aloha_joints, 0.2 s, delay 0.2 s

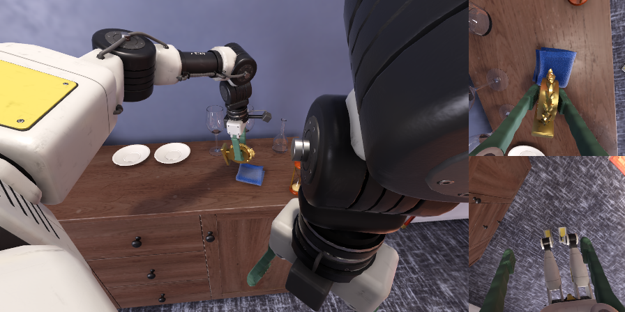R joints 153 -7 -89 112 -75 28 -147, 349 66 1057, 0 0 -100, 0 -100 0, 124. L joints -49 143 65 57 -71 14 45, 731 469 903, 13 0 -99, -91 -39 -12, 30. Torso joints 390. Camera 204 56 1393, 61 51 -60, 64 -77 0
[-0.851, 2.502, 1.143, 0.986, -1.244, 0.241, 0.781, 0.25, 2.671, -0.127, -1.547, 1.951, -1.304, 0.480, -2.563, 1.00, 0.390]

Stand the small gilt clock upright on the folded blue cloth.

[-0.850, 2.495, 1.151, 0.992, -1.241, 0.245, 0.789, 0.00, 2.671, -0.127, -1.546, 1.953, -1.304, 0.480, -2.561, 1.00, 0.390]
